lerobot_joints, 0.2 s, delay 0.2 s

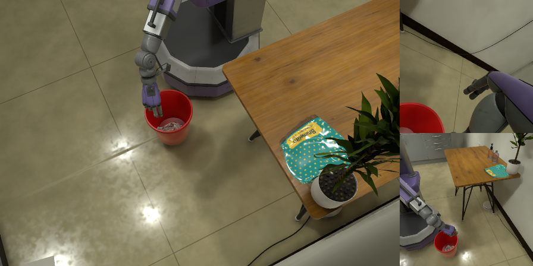R joints -40 63 65 31 -36 -52, 439 420 454, -2 -2 -100, 33 94 -3, 70, tips 15 5 122, 23 90 123, 6 90 123, -9 32 78, -18 32 70. Torso joints 405. Camera 586 1191 1907, -16 -36 -92, -90 44 -2
{"j1.pos": -40.1, "j2.pos": 63.0, "j3.pos": 65.2, "j4.pos": 31.4, "j5.pos": -36.1, "j6.pos": -51.8, "grip.pos": 75, "thumb_x.pos": 14.8, "thumb_y.pos": 5.3, "thumb_z.pos": 122.0, "index_x.pos": 23.5, "index_y.pos": 90.2, "index_z.pos": 122.5, "middle_x.pos": 5.9, "middle_y.pos": 90.0, "middle_z.pos": 123.2, "ring_x.pos": -8.8, "ring_y.pos": 31.7, "ring_z.pos": 78.1, "little_x.pos": -18.4, "little_y.pos": 31.8, "little_z.pos": 70.1, "t1.pos": 405.0}

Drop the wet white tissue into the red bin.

{"j1.pos": -40.1, "j2.pos": 63.6, "j3.pos": 66.8, "j4.pos": 31.3, "j5.pos": -36.4, "j6.pos": -51.6, "grip.pos": 75, "thumb_x.pos": 14.9, "thumb_y.pos": 4.3, "thumb_z.pos": 121.8, "index_x.pos": 23.4, "index_y.pos": 90.2, "index_z.pos": 122.5, "middle_x.pos": 6.2, "middle_y.pos": 89.7, "middle_z.pos": 122.5, "ring_x.pos": -8.8, "ring_y.pos": 31.5, "ring_z.pos": 77.7, "little_x.pos": -18.1, "little_y.pos": 32.0, "little_z.pos": 70.7, "t1.pos": 405.0}
